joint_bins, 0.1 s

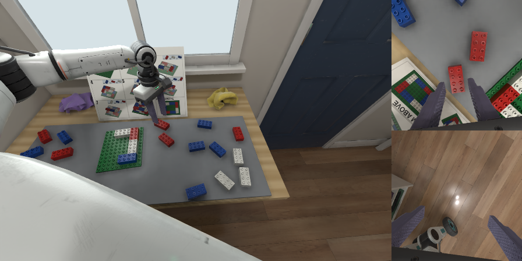R joints 88 108 -91 120 -91 87 -123, 271 -500 121, 0 0 -100, -71 -71 0, 128. L joints 82 56 -90 88 -94 83 -64, 499 340 71, 0 0 -100, -99 12 0, 45. Torso joints 347. Base. Head 22 51. Camera 141 29 530, 58 24 -78, 38 -93 0

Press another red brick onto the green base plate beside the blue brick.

128 128 128 128 128 128 128 255 124 127 127 126 126 124 127 91 128 128 128 128 128 128
